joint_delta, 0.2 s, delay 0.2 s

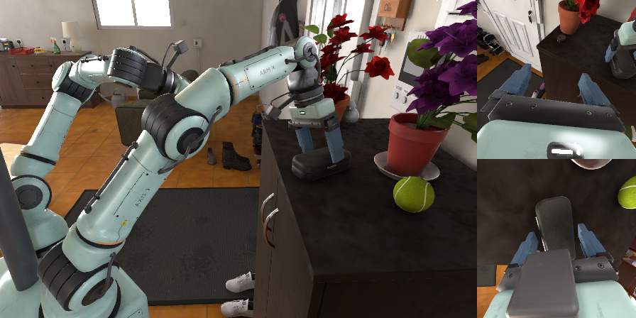R joints -7 25 -14 48 -34 92 6, 468 -387 40, 9 -35 -93, -31 -90 31, 83. L joints 1 37 87 101 -100 83 -112, 390 -112 117, 85 -25 -47, -33 -94 -10, 94. Torso joints 340. Camera -100 -636 347, 65 58 -48, 67 -74 1

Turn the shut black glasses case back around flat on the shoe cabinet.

R505495499522501481505500
